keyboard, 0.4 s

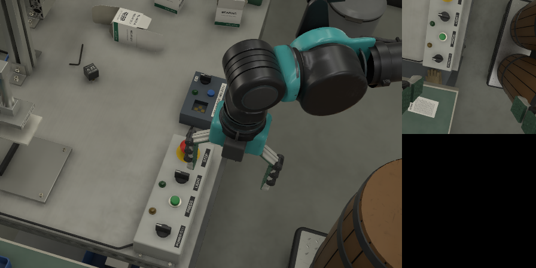R 121 821 497, 0 100 0, 96 0 -27, 116. Camera 1121, 7 82 57, 100 -9 0

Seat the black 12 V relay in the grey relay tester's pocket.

> a7 f3 w11 i1 q3 x40
